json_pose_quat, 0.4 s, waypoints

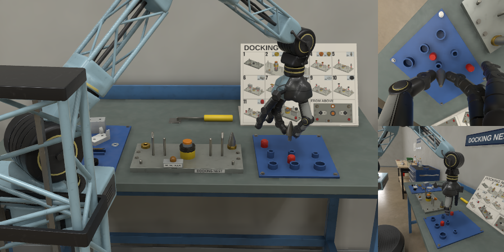R 582 -557 96, 0 0 -100, 59 81 0, 18, tips 0 -22 175, 30 97 176, 0 19 177, -30 100 175. Base. Camera -911 -462 750, 91 13 -40, 14 -99 -1
{"arm": {"position": [0.582, -0.557, 0.096], "rotation": [0.001, 0.312, 0.950, -0.001], "gripper": 0.018, "thumb": [0.000, -0.022, 0.175], "index": [0.030, 0.097, 0.176], "middle": [0.000, 0.019, 0.177], "ring": [-0.030, 0.100, 0.175]}, "base": [0.000, 0.000, 0.000]}

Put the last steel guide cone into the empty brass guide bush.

{"arm": {"position": [0.582, -0.470, 0.138], "rotation": [-0.001, 0.292, 0.956, 0.000], "gripper": 0.004, "thumb": [0.000, -0.011, 0.170], "index": [0.030, 0.095, 0.176], "middle": [0.000, 0.002, 0.170], "ring": [-0.030, 0.098, 0.174]}}
